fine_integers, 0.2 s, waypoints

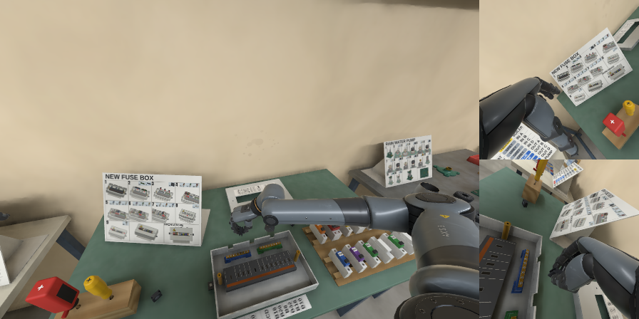R 492 -119 933, -1 0 -100, 43 90 0, 7, tips 17 35 123, 25 59 125, 6 59 124, -13 42 57. L 431 466 1223, 0 0 -100, -97 26 0, 96, tips 17 13 122, 29 -106 123, 6 -107 125, -18 -107 121. Base. Head -14 34. Camera 136 -22 1527, 80 -20 -56, -25 -97 0
49156,-11865,93341,-6890,-30599,9,748,1678,3517,12325,2458,5905,12482,560,5926,12418,-1346,4196,5727,43062,46572,122310,19139,-24909,-18,9600,1693,1269,12195,2906,-10603,12347,560,-10697,12458,-1799,-10698,12101,0,0,0,-2505,5991

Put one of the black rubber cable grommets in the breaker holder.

48781,-12269,93608,-9135,-30011,10,0,1892,5394,11623,2356,4902,12120,560,5044,12035,-1321,4069,5861,43010,46589,122290,19149,-24951,12,9600,1683,1263,12196,2906,-10597,12349,560,-10689,12459,-1799,-10703,12099,3,0,-4,-2528,5864
